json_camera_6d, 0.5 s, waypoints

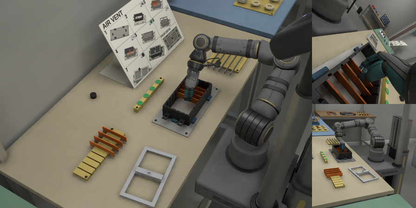R 133 -28 1458, -7 71 70, -41 62 -67, 8, tips 13 29 105, 20 50 105, 6 49 105. Base. Camera 1922, -2 -70 -71
{"arm": {"position": [0.133, -0.028, 1.458], "rotation": [0.909, 0.336, -0.246, -0.410, 0.622, -0.667], "gripper": 0.008, "thumb": [0.013, 0.029, 0.105], "index": [0.020, 0.050, 0.105], "middle": [0.006, 0.049, 0.105]}, "base": [0.000, 0.000, 0.000]}

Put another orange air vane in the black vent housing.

{"arm": {"position": [0.107, -0.057, 1.404], "rotation": [0.906, 0.337, -0.256, -0.418, 0.622, -0.662], "gripper": 0.012, "thumb": [0.013, 0.027, 0.105], "index": [0.020, 0.052, 0.105], "middle": [0.006, 0.051, 0.105]}, "base": [0.000, 0.000, 0.000]}
